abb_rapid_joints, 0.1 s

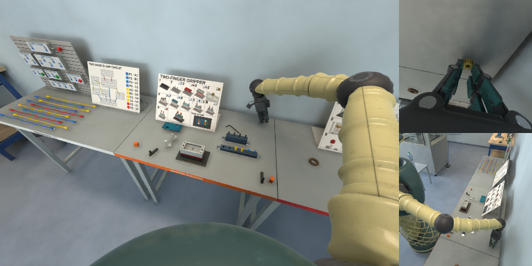R joints 102 39 48 67 97 82 -37, 861 -512 46, -20 -37 -90, 88 -48 0, 19. Torso joints 704. Base. Head -6 45. Camera 132 -10 705, 70 -7 -71, -11 -99 0
MoveAbsJ [101.7,39.3,47.7,67.1,97.0,82.1,-37.3], vmax, fine, tool0;
g_MoveTo 19.2;
Set_torso [704.0];
Set_base [0.0,0.0,0.0];
Set_head [-6.0,45.3];

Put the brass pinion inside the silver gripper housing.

MoveAbsJ [104.6,40.0,47.4,73.4,95.3,82.0,-37.5], vmax, fine, tool0;
g_MoveTo 9.6;
Set_base [0.1,0.0,0.0];
